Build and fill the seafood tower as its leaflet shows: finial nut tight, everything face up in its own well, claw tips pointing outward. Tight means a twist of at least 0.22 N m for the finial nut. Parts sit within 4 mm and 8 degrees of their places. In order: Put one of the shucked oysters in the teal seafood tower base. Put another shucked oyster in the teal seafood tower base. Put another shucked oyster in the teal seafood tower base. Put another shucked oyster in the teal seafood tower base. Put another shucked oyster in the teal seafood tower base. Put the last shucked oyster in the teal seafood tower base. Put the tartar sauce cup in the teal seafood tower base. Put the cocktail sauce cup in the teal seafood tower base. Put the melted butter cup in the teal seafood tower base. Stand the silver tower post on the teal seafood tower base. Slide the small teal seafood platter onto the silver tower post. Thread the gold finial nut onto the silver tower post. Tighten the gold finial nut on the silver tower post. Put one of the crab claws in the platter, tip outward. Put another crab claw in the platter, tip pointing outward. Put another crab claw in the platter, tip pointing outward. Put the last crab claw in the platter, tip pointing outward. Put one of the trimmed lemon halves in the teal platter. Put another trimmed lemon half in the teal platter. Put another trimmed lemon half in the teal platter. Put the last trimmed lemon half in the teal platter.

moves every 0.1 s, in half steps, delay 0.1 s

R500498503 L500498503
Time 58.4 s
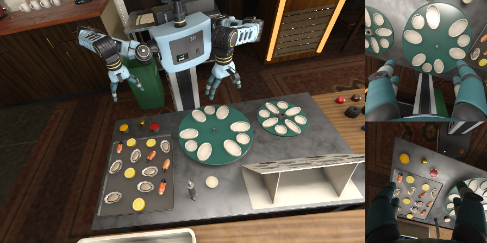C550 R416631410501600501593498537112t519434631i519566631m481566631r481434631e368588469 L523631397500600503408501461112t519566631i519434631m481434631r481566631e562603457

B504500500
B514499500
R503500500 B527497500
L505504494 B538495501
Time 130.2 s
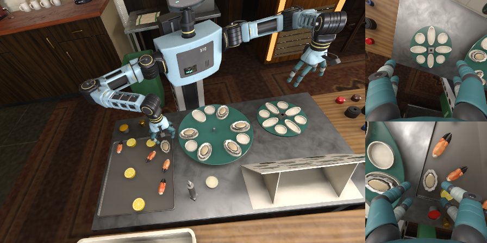C550 R447678374499600499406499467057t519463630i519537631m481536631r481464631e379621405 L612638410500600503408501461112t519566631i519434631m481434631r481566631e615609481

R490548503
R497538500499502502500
R497522500
R499510502
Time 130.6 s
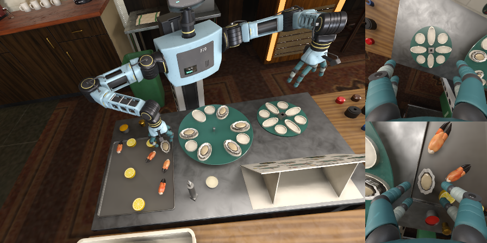C550 R445686374499600500405499468057t519463630i519537631m481536631r481464631e378620408 L612638410500600503408501461112t519566631i519434631m481434631r481566631e615609481

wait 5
R500498503
hold
hold
R500508503
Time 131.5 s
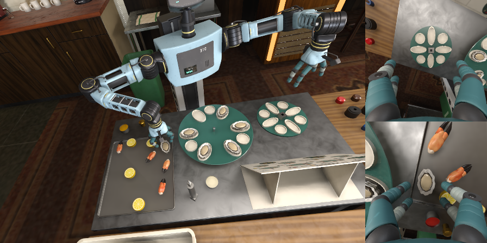C550 R445687374498600499405498468057t519463630i519537631m481536631r481464631e378620407 L612638410500600503408501461112t519566631i519434631m481434631r481566631e615609481

R500518503t500501500i500498500m500498500r500502500
R500528503500502500500i500499500m500499500r500500501
R500536503
R499542502
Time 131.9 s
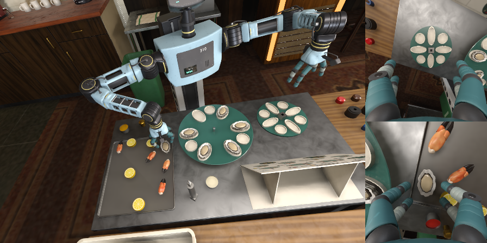C550 R445689375498600499405498468056t519464630i519536631m481536631r481464631e378621407 L612638410500600503408501461112t519566631i519434631m481434631r481566631e615609481

R498544503500502500500t500500501
R499540502
R498534503
R499526502
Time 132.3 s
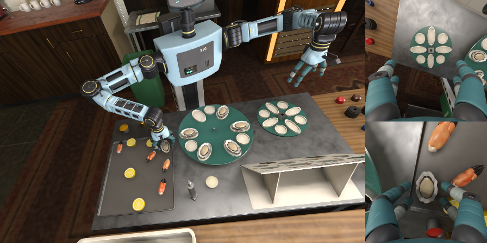C550 R445696375498600500405498469056t519464631i519536631m481536631r481464632e379623405 L612638410500600503408501461112t519566631i519434631m481434631r481566631e615609481

R499518502
R500510500
hold
R499502502
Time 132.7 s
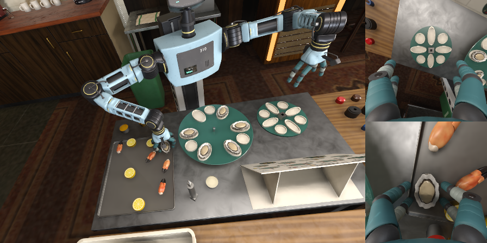C550 R445700375498600500405498469056t519464631i519536631m481536631r481464632e379623405 L612638410500600503408501461112t519566631i519434631m481434631r481566631e615609481

Rt500505499i500495500m500495500r500505499
hold
Rt500505500i500495500r500505500
Rt500505500i500495500m500495500r500505500
